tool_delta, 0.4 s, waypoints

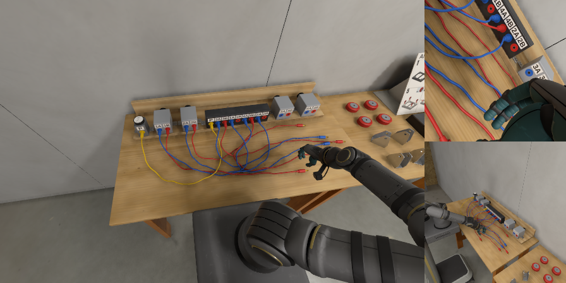R 361 631 354, 11 99 5, -32 -1 95, 22, tips 12 22 104, 20 57 106, 5 57 105. Base. Head -9 55. Camera 1553, 0 82 58, 100 0 0

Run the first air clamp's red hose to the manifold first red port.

R499485530502501526500t500500500i500501499m500500500 B500500500 E500500
